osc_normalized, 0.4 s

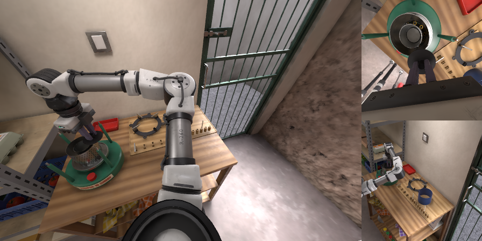R 625 295 239, 2 0 -100, 96 -28 2, 16. Base. Camera 252 -14 616, 72 -12 -68, -16 -99 0

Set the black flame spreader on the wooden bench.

[-0.023, -0.528, -0.243, 0.000, 0.000, 0.000, 1.00, 0.000, 0.000, 0.000]
